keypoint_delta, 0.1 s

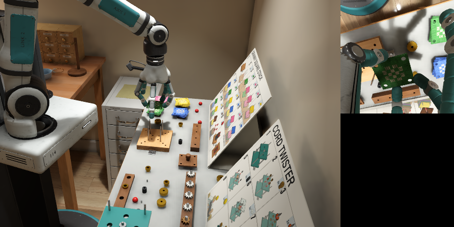R -39 547 1047, 0 100 1, 97 0 23, 55, tips 0 -35 146, 89 -29 145, 20 29 146, -22 29 146, -90 -30 144. Base. Camera 658, 1 49 87, 100 -3 0

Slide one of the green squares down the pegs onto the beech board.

R502499468515500502486501495t500506498i500500500m497498499r504493497l501501501 B500500500
